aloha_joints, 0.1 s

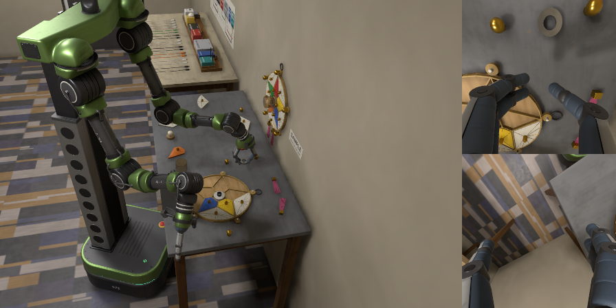R joints 20 17 102 -38 -101 -123, 520 -450 972, 0 0 -100, 0 100 0, 126, tips 0 -75 146, 12 74 147, -12 74 147. L joints -12 16 88 -19 -69 -151, 623 136 887, 0 -1 -100, 96 27 0, 27, tips 0 22 145, 12 -22 146, -12 -21 146. Torso joints 668. Base. Camera 839 -1263 2110, -15 75 -64, 97 23 4
[-0.214, 0.285, 1.543, -0.328, -1.204, -2.627, 0.21, 0.000, 0.022, 0.145, 0.012, -0.022, 0.146, -0.012, -0.021, 0.146, 0.347, 0.305, 1.774, -0.663, -1.758, -2.150, 1.00, 0.000, -0.075, 0.146, 0.012, 0.074, 0.147, -0.012, 0.074, 0.147, 0.668, 0.000, 0.000, 0.000]

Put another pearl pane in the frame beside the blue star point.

[-0.104, 0.233, 1.613, -0.316, -1.215, -2.657, 0.21, 0.000, 0.022, 0.145, 0.012, -0.022, 0.146, -0.012, -0.021, 0.146, 0.347, 0.305, 1.773, -0.664, -1.758, -2.150, 1.00, 0.000, -0.075, 0.146, 0.012, 0.074, 0.147, -0.012, 0.074, 0.147, 0.668, 0.000, 0.000, 0.000]
